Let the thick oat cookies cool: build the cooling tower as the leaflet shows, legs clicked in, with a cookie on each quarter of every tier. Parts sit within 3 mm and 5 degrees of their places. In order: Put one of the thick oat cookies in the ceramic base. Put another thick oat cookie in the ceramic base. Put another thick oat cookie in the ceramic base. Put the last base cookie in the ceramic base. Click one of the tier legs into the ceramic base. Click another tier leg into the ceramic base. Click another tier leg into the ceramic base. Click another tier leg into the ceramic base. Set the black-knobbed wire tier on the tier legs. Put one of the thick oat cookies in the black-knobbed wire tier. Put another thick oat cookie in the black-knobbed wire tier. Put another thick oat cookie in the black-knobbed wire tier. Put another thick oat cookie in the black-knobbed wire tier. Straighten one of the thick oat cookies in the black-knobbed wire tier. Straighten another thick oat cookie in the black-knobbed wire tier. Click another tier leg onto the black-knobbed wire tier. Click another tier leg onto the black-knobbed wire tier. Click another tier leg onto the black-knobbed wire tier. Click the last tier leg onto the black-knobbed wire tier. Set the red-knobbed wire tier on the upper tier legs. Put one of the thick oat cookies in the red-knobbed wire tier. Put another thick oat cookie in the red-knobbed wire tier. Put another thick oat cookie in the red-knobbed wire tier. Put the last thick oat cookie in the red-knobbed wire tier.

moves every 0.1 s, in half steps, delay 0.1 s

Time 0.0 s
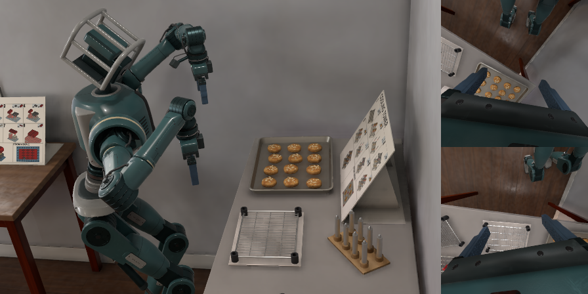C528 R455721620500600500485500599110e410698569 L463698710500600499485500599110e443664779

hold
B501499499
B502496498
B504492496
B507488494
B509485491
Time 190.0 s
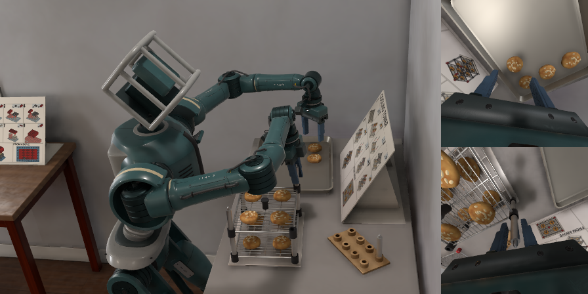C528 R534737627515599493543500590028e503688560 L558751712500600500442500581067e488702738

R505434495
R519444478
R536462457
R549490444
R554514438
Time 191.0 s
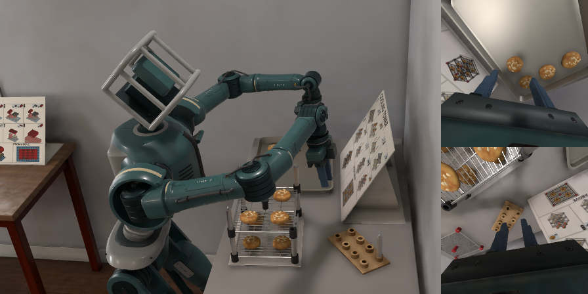C528 R556731600516599493543499590028e501687546 L558751712500600499442501581067e488702738

R558522431
R557522431
R557522431498500499500
R559520433
R559520435
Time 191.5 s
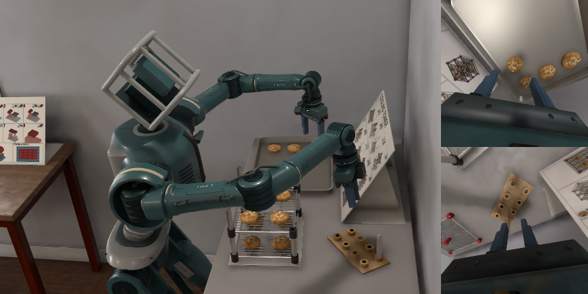C528 R572737581516598492543500590028e501691544 L558751712500600500442501581067e488702738

R559526435
R555534440
R540550454
R524566473499500498500
R513568486
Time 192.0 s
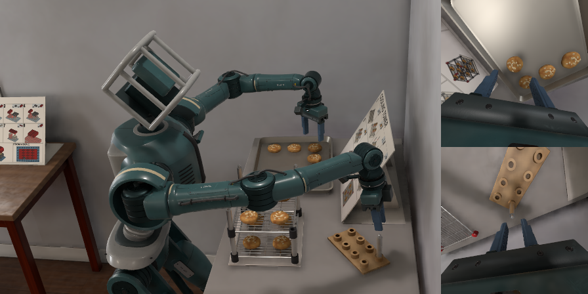C528 R584749567516598492543500590028e503698552 L558751712500600500442500581067e488702738

R505562495
R499554502
R497548503
R496538501
R496528501
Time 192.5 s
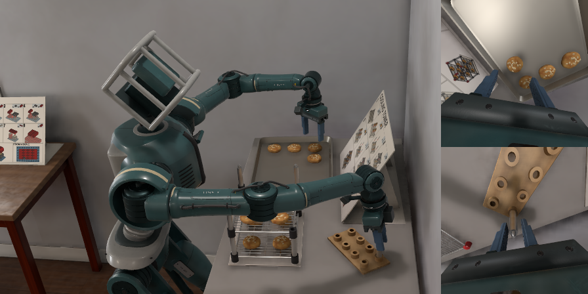C528 R584764567516598492543500590028e503705551 L558751712500600499442501581067e488702738

R498518501
R501512502
hold
hold
hold
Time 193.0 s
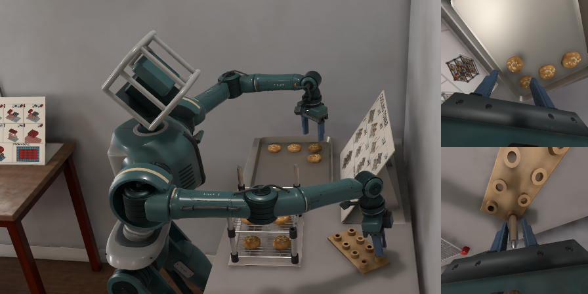C528 R584767567517598492543500590028e503706551 L558751712500600500442501581067e488702738

R500500500500500500472
hold
hold
hold
hold
hold
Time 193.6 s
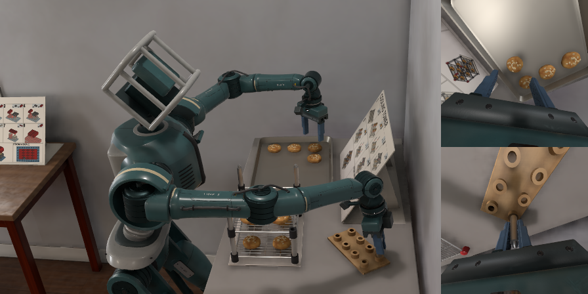C528 R584767567517598492543500590014e503706551 L558751712500600499442501581067e488702738

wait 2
R499492498
R501484498
R501470498
R500454500
R492436500
R478430504
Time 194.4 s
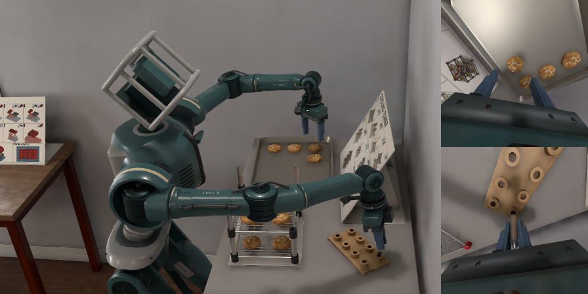C528 R584758567517598492543500590014e503701549 L558751712500600499442500581067e488702738

R455430503
R434438507
R422444508
R419448507
R419450507
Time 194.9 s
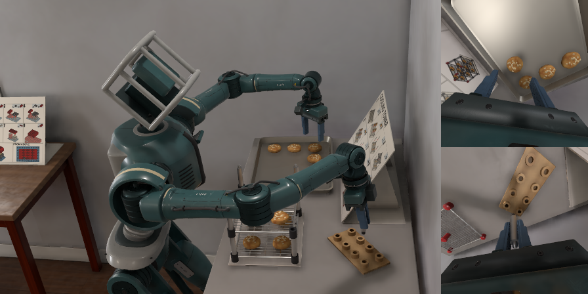C528 R569741568517598492543500590014e497691529 L558751712500600499442501581067e488702738

R417448507
R413450508
R411454509
R413466508
R417478507
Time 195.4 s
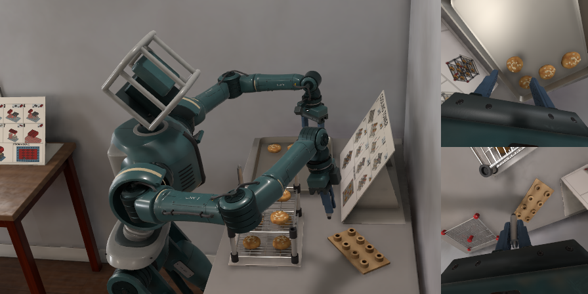C528 R545727571518598492543500590014e488685517 L558751712500600499442501581067e488702738

R421490506
R429500506
R446514506
R462526504
R480530501
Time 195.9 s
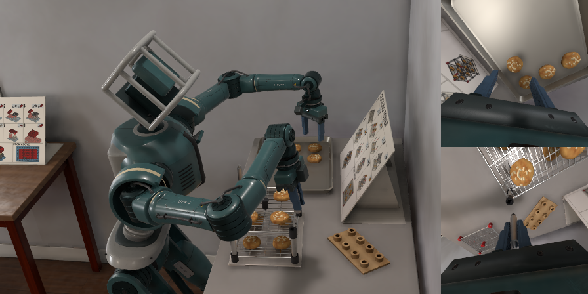C528 R527727572517598492543500590014e484686510 L558751712500600499442501581067e488702738

R492530500
R498522501
R500514500
hold
hold
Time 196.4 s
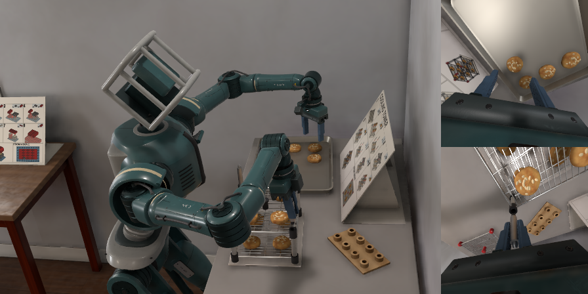C528 R525733572517598492543500590014e483688510 L558751712500600499442501581067e488702738

hold
R500502500
R500506500
R500508500
R500508500
R500510500
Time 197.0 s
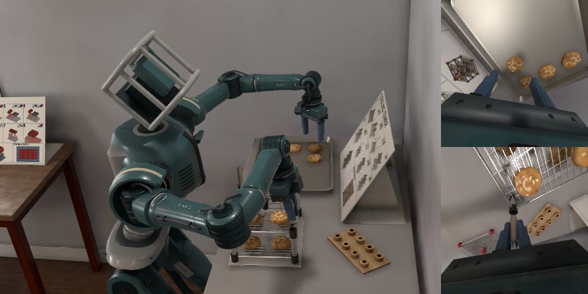C528 R525735572516598492543500590014e484689509 L558751712500600499442500581067e488702738

R500510500
R500510500
R500510500
R500510500
R500510500
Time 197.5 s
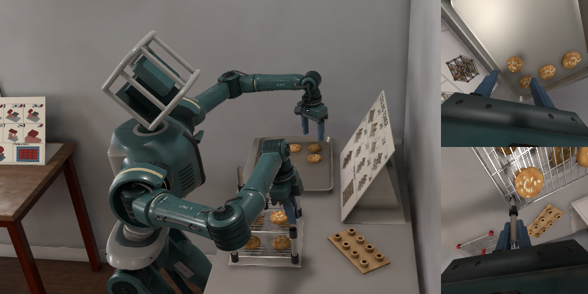C528 R525737572517598492543500590014e484690509 L558751712500600499442501581067e488702738

R499510498
R499510498
R499510498
R502510499
R502510499
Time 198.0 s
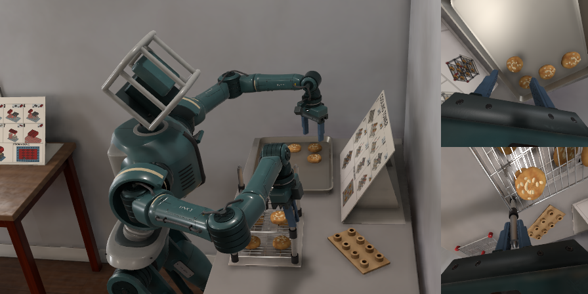C528 R525740572517598492543500590014e484692509 L558751712500600499442501581067e488702738

R500512500
R500514500
R500518500
R500522500
R500528500
R502502499
hold
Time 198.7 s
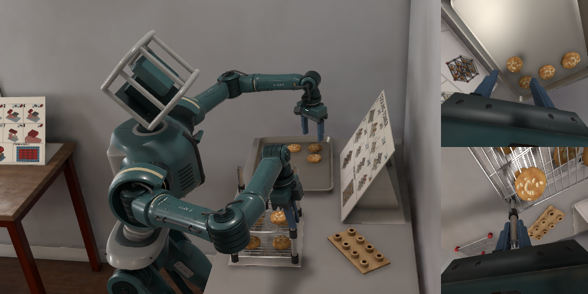C528 R525740572516598492543500590014e484692509 L558751712500600499442501581067e488702738

hold
hold
hold
hold
R500502500500500500515
hold
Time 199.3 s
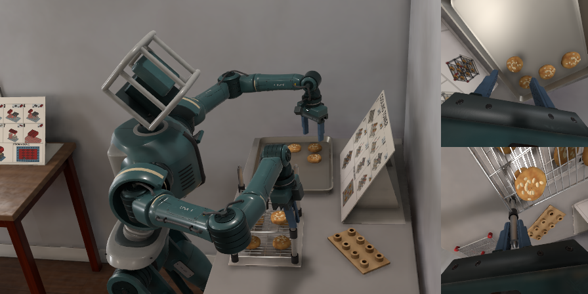C528 R525741572517598492543500590014e484692509 L558751712500600499442501581067e488702738

hold
hold
hold
hold
R500492500
R498484501
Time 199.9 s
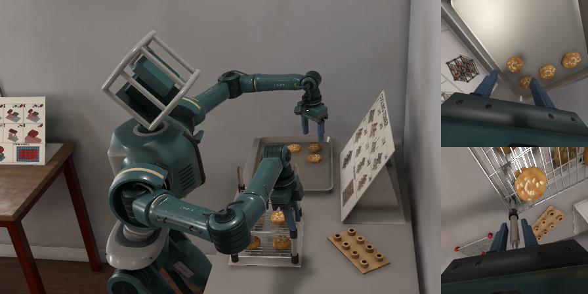C528 R525740572517598492543500590029e484692509 L558751712500600500442500581067e488702738

R498470501
R498454501
R500436500
R505430497
R516452467
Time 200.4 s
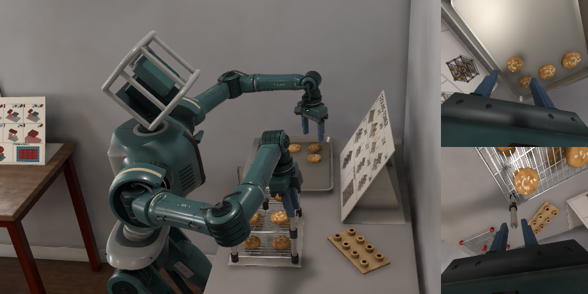C528 R525726572517598492543500590029e483686510 L558751712500600499442501581067e488702738

R526480435500502500500
R534506417
R537524414501504502503
R535532414501506504500
R535530412503510503500
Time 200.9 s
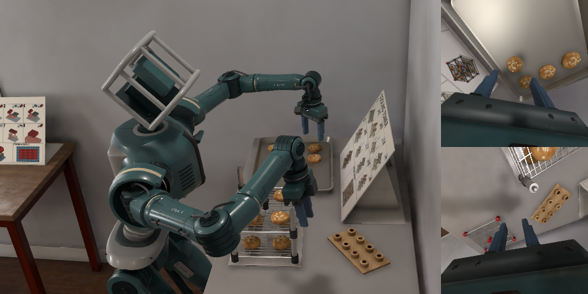C528 R534728551515599493545500589032e476689502 L558751712500600499442501581067e488702738

R534528415503512505500
R534528415503514505504
R534528417503514505500e489508490
R535526414504514507500
R535526412504516507500
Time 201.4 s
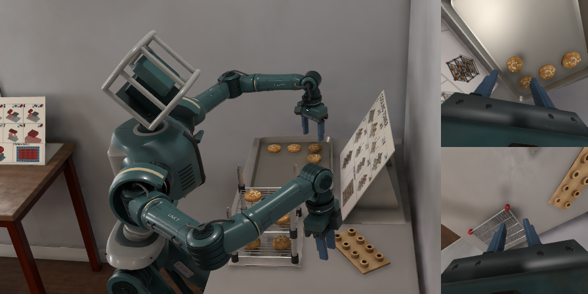C528 R543735527508600496557499582036e472693498 L558751712500600499442501581067e488702738

R535528412504516507504
R535528412503514505500
R534528415503512505500
R534530417503512505500
R535534421503510503500
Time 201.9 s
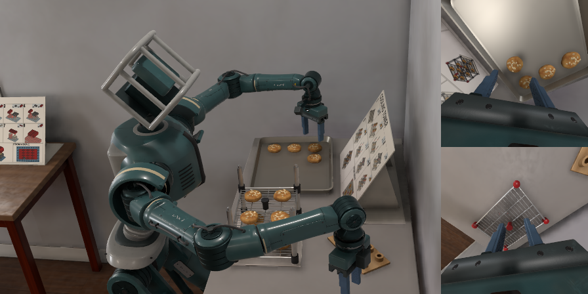C528 R553743503501600500567500574040e477696502 L558751712500600500442500581067e488702738

R528550435
R520564451
R513566472
R505564488
R501558498
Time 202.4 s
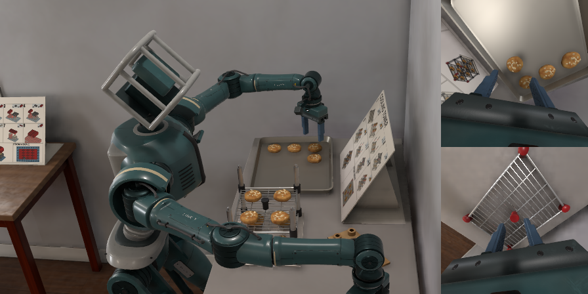C528 R557760491500600500569499573040e484703508 L558751712500600500442500581067e488702738

R502550499
R502540501
R502532501
R501522502
R500512500
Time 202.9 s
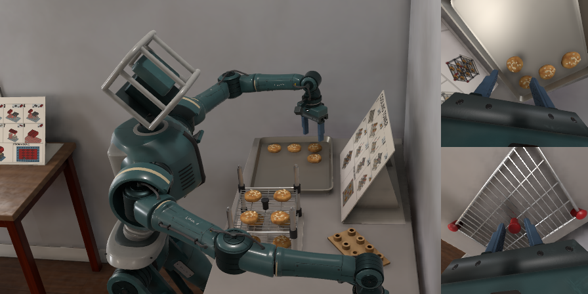C528 R557770491501600500569500573040e485708510 L558751712500600500442500581067e488702738

R500504500
R500502500
hold
hold
R500500500500500500460
hold
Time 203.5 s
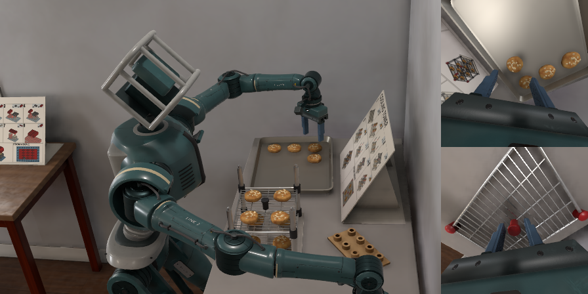C528 R557771491501600500569499573034e485708510 L558751712500600499442501581067e488702738

hold
hold
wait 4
R500496500
R501490502
R501480502
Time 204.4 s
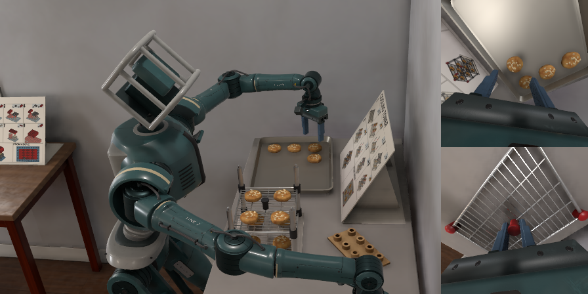C528 R557770491501600500569500573023e485708510 L558751712500600500442500581067e488702738

R498470501
R498458501
R497448503
R494440510
R488436516
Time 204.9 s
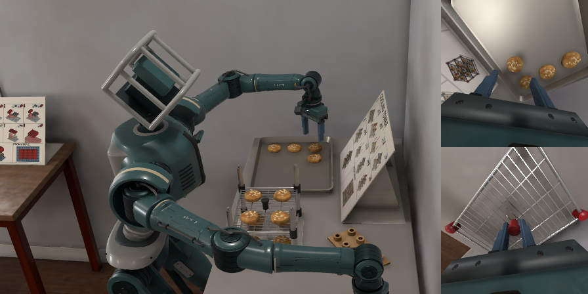C528 R557760492501600500569500573023e483703507 L558751712500600500442500581067e488702738

R481436522
R474436527
R471438532
R468440535
R469438539
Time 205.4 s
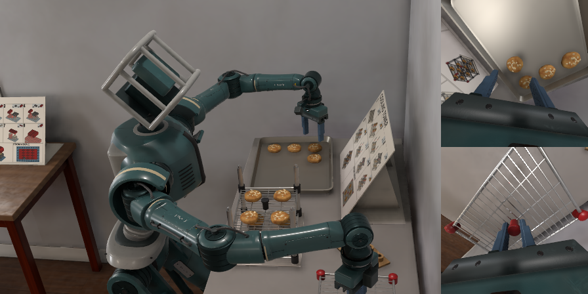C528 R551743499501600500569499573023e475696500 L558751712500600499442500581067e488702738

R469436541
R469436539
R468436537
R466438538501498502500e486472495
R468442544
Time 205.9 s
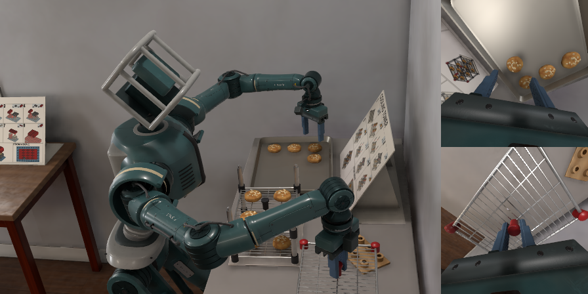C528 R542725509501600500569500573023e470689497 L558751712500600500442500581067e488702738

R468448552e487466499
R470458558e486458502
R469468564500498500500e488462503
R473478569
R473488571
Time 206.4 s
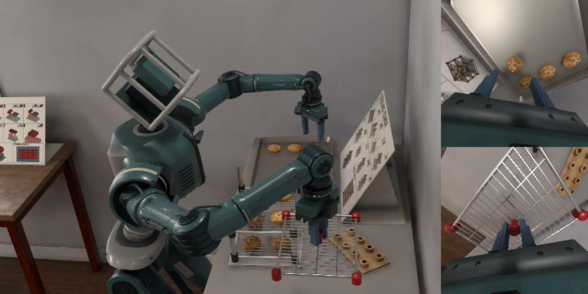C528 R533714525501600499567500574023e467680498 L558751712500600500442500581067e488702738

R474496573
R474500575
R474500575502498501500
R474500573e514486515
R474498575500498500500
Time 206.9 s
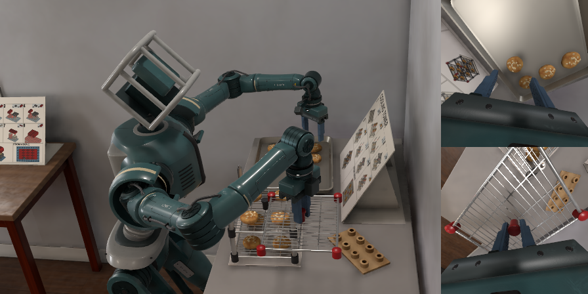C528 R526713545500600500567500574023e470678501 L558751712500600500442500581067e488702738

R477498576
R477500576
R477500576
R476498574
R474498575
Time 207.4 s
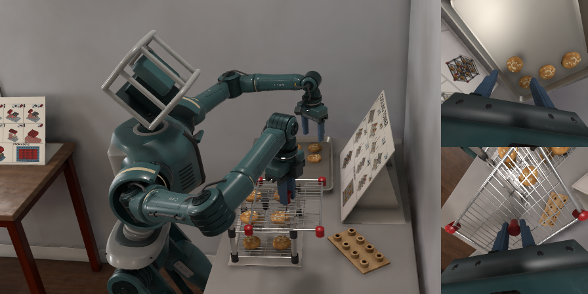C528 R519713567500600500567500575023e478675508 L558751712500600500442500581067e488702738

R474500575e525480539
R474500575
R474498575500498500500
R474498573
R474498567
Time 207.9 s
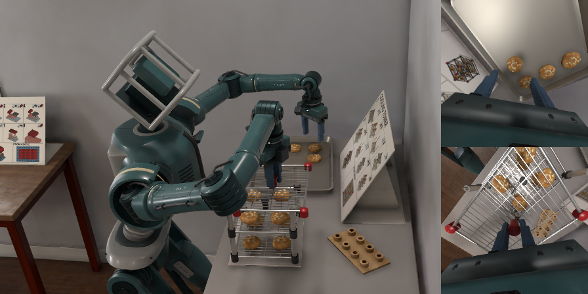C528 R512713587500600499566500575023e485670521 L558751712500600500442500581067e488702738

R480498559
R485500554e514486540
R487506545
R488512534
R492518519
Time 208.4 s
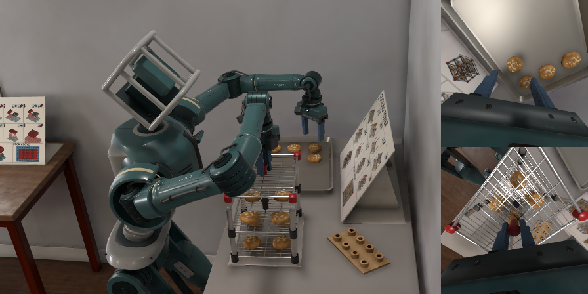C528 R507714602500600499566500575023e489667531 L558751712500600500442500581067e488702738

R496520507
R499516502
R500510500
hold
hold
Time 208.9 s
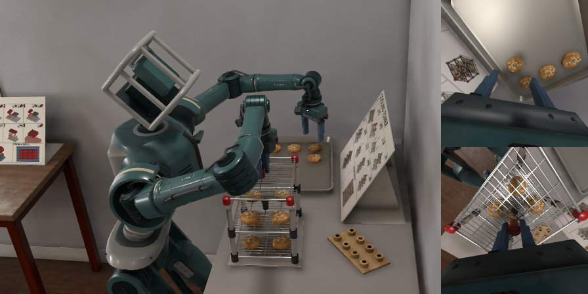C528 R507718604500600500566500575023e490669531 L558751712500600499442501581067e488702738

R500500500
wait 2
R502502499
R504504499502500499500
R502506499
R500506500
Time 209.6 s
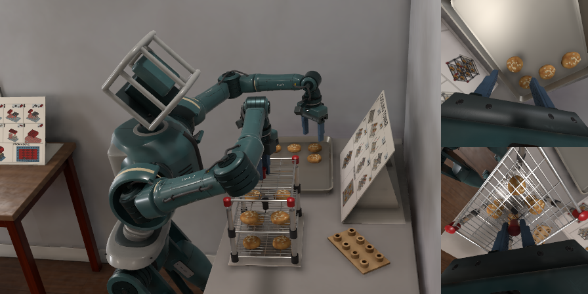C528 R507719604501600500566499575023e491670531 L558751712500600499442500581067e488702738

R498506501
R500506500
R500506500
R500506500
R500508500
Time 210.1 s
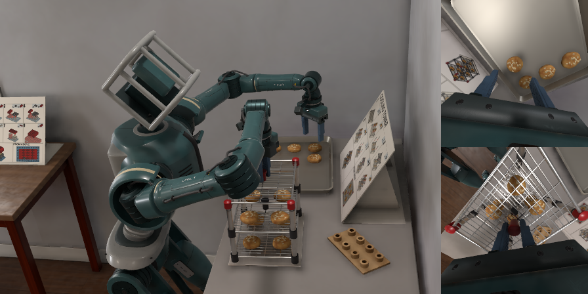C528 R507721604501600501566499575023e491670530 L558751712500600500442500581067e488702738

R500508500
R500508500
R500506500
R500506500
R500508500
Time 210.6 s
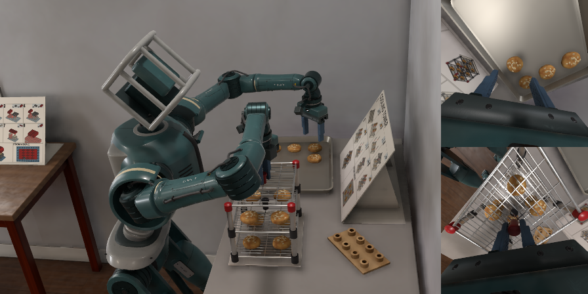C528 R507723604501600500566499575023e491671530 L558751712500600499442501581067e488702738

R500512500
R500516500
hold
R502500499
hold
R500500500
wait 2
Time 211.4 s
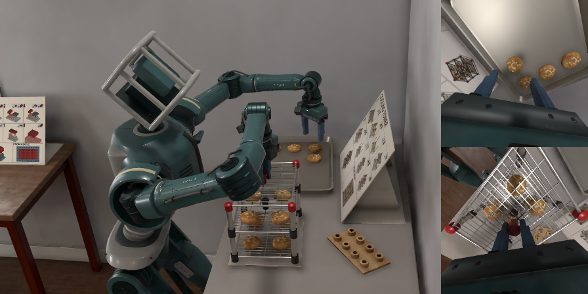C528 R507723604501600501566499575023e491671530 L558751712500600499442501581067e488702738

hold
R500500500500500500517
hold
hold
hold
hold
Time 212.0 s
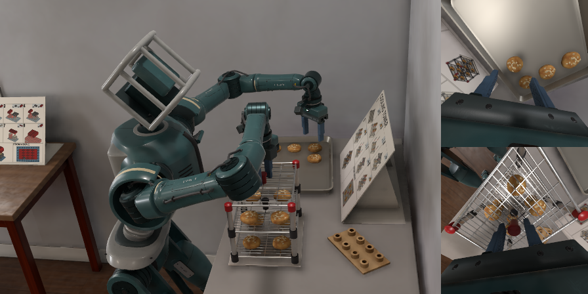C528 R507723604501600501566499575040e491671530 L558751712500600499442501581067e488702738

hold
R500494500
R500486500
R500472500
R500460500
R502448493
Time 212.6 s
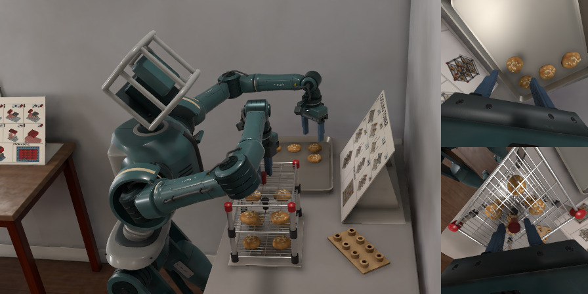C528 R507718604501600501566499575040e490669531 L558751712500600500442500581067e488702738

R505444480
R510462452
R517486423500500500503
R520502410e468516434
R520506410498500501507
